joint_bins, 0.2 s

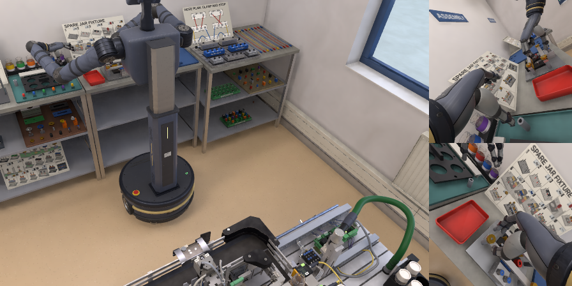R joints 97 2 -112 105 -129 68 -80, 460 110 111, 0 0 -100, 95 30 0, 38, tips 15 20 124, 24 74 125, 7 73 125, -10 40 66, -21 39 60. L joints 38 39 -5 63 101 -92 -77, 580 331 143, 15 -48 -86, -25 83 -50, 96, tips 15 12 123, 21 -106 124, 4 -106 125, -13 -107 122, -28 -104 102. Torso joints 734. Base. Camera -1597 701 1247, 61 -45 -65, -53 -84 8

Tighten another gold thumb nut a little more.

126 124 128 125 128 129 130 102 128 128 128 128 128 128 128 128 128 128 128 128 128 128 128 128 128 128 128 128 128 128 255 128 128 128 128 128 128 128 128 128 128 128 128 128 128 128 128 128 128 128
